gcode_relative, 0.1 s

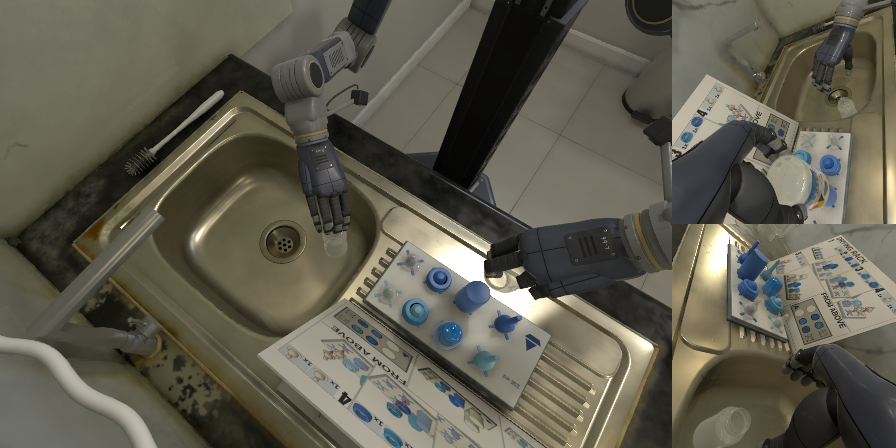R 531 -38 203, 20 12 -97, 43 88 20, 81, tips 15 -1 125, 21 95 125, 4 94 126, -12 95 122, -28 95 107. L 484 268 360, -3 -5 -100, -70 72 -2, 50, tips 15 -12 124, 24 -77 126, 6 -77 125, -10 -43 56, -22 -42 51. Base. Camera 748 197 835, -28 -30 -91, -66 75 -4

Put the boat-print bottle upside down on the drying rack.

T1 G91 G1 X0.9 Y1.4 Z-6.5 A-0.8 B2.8 C-3.2 S81.2
T2 G91 G1 X2.0 Y10.3 Z-2.3 A0.4 B-0.5 C0.1 S35.6
